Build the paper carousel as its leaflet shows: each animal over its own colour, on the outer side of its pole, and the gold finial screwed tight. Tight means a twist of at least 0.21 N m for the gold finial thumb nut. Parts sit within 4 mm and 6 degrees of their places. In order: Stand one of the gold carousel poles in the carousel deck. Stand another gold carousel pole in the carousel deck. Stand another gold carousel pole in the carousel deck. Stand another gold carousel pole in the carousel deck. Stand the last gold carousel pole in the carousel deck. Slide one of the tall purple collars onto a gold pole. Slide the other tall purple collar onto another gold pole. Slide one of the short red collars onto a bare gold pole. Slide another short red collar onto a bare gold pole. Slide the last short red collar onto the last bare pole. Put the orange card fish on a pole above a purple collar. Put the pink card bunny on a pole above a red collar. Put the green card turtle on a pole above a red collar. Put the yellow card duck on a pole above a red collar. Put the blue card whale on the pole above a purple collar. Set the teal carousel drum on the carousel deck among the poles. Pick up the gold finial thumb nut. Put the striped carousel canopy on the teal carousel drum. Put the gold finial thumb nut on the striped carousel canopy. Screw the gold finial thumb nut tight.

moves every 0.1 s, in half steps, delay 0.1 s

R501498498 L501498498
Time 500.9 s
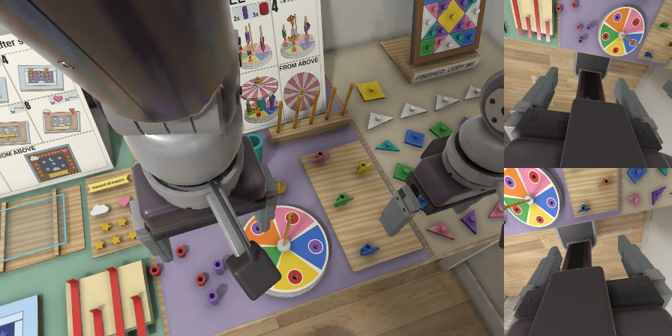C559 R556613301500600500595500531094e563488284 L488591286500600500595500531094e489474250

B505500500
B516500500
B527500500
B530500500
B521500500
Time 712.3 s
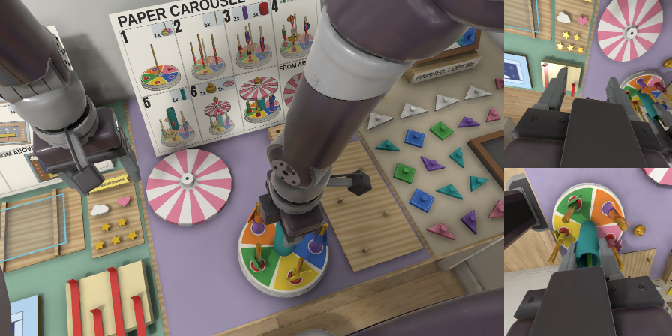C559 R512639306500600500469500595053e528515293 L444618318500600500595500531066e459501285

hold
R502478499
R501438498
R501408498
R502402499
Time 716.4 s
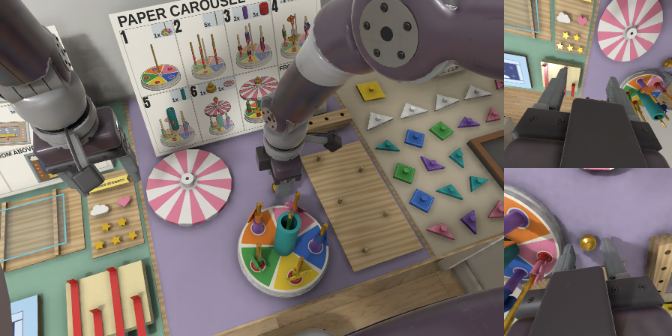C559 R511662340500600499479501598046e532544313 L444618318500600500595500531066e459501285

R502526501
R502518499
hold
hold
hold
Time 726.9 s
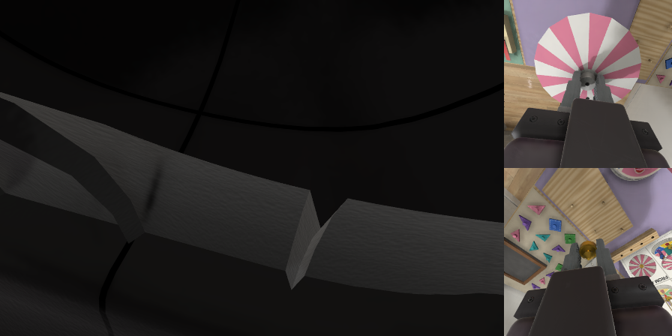C559 R558619337500600500402500521028e564498307 L510613309500600500595500530025e502492281

L505514495
hold
L499498496
hold
R499496498
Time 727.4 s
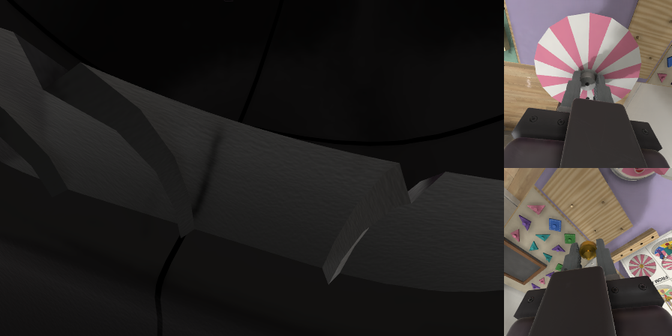C559 R558619337500600500402500521028e564498307 L512616308500600500595500530025e504494281

hold
hold
L498498499
hold
hold
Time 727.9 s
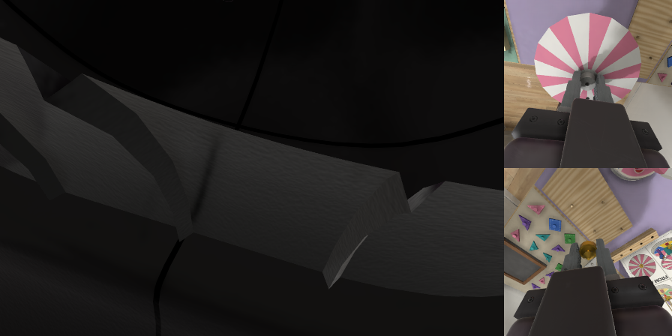C559 R557618337500600500402500521028e564498307 L512616308500600500595500530025e504494281

hold
L499500496
L497504495
L497506495
L497506495
L499506496
L499508496
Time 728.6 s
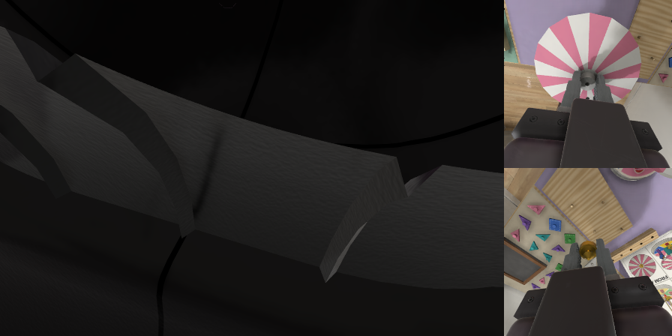C559 R557618337500600500402500521028e564498307 L512618307500600500595500530025e504496282

L499506498
hold
hold
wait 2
L501500498
L501502498
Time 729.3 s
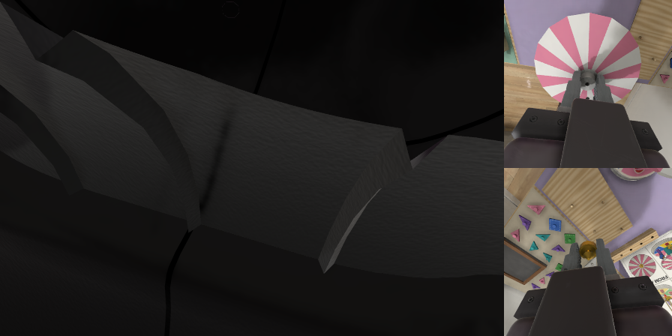C559 R557618337500600500402500521028e564498307 L512619307500600500595500530025e504496283

L501504498
L499504498
L499506498
L499508498
L501508498
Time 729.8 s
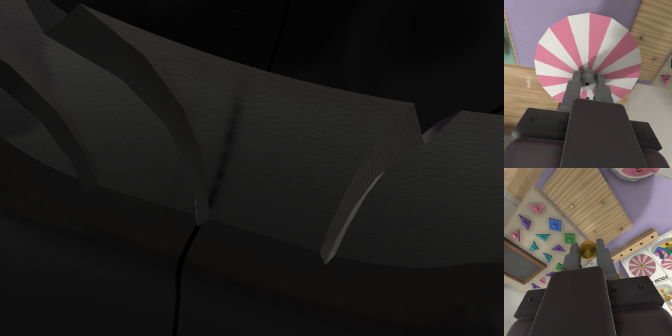C559 R557618337500600500402500521028e564498307 L512621307500600500595500530025e504498284

L501508498
L499508498
L499508496
L499506496
L499506498
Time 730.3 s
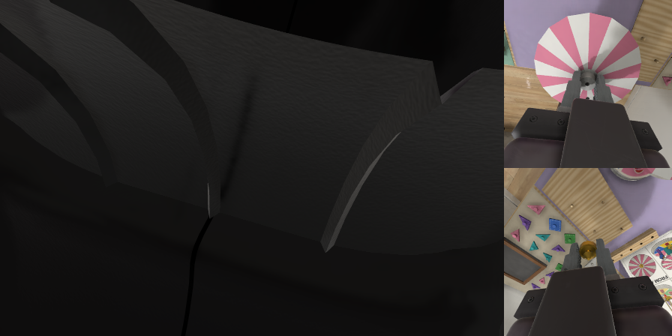C559 R557618337500600500402500521028e564498307 L512623307500600500595500530025e505500285

L499506498
L499508498
L499508498
L499498498
hold
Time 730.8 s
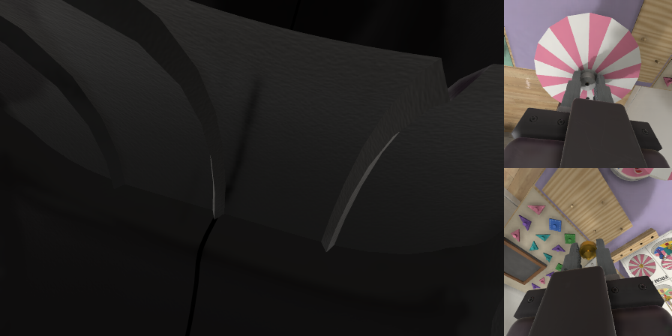C559 R557618337500600500402500521028e564498307 L512624307500600500595500530025e505501285

hold
hold
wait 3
L501498498
hold
L501502498
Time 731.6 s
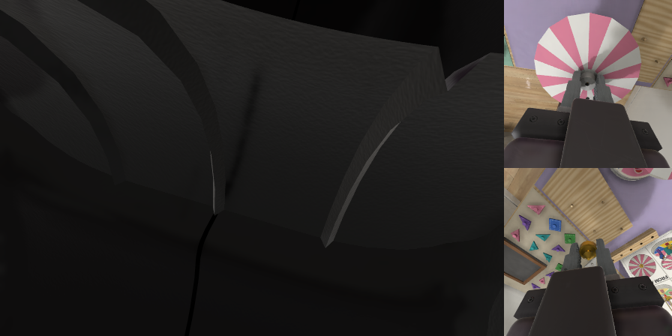C559 R557618337500600500402500521028e564498307 L512624307500600500595500530025e505501285

L501504498
L499504498
L498506499
L499508498
L501508498
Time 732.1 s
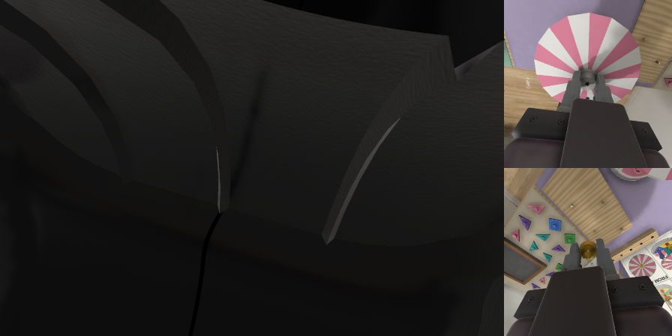C559 R557618337500600500402500521028e564498307 L512626307500600500595500530025e505502286

L501506498
L499506498
L499508496
L499508496
L499508498
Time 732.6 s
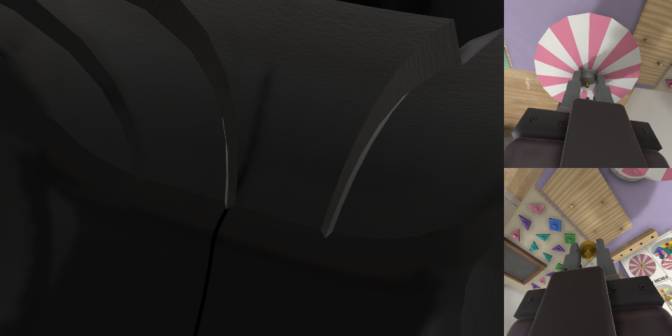C559 R557618337500600500402500521028e564498307 L512628307500600500595500530025e506504287

L501508498
L501508498
L499498498
hold
hold
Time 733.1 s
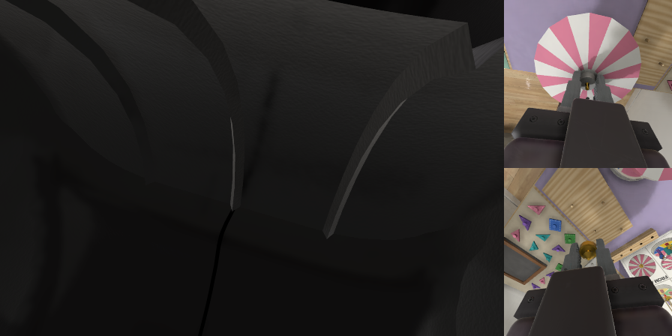C559 R557619337500600500402500521028e564498307 L512629307500600500595500530025e506505288

hold
L501498498
hold
L501498498500500500521
hold
hold
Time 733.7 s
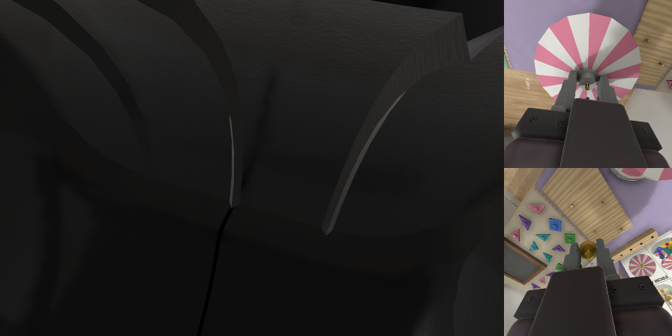C559 R557618337500600500402500521028e564498307 L512629307500600500595500530046e506505288

hold
L499496498
L499482498
L499464498
L499442496
L491434493
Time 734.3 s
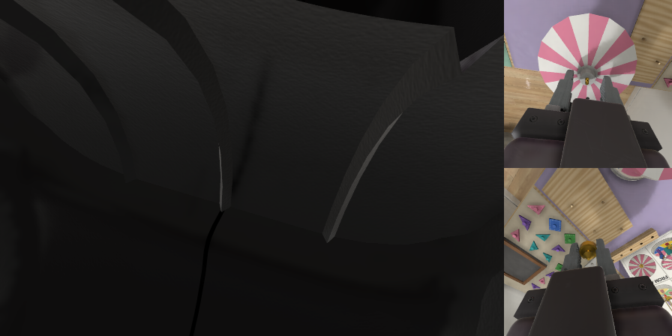C559 R557619337500600500402500521028e564498307 L512622307500600500595500530046e505499284

L468452489
L442474486
L426490483
L419496484
L419498484
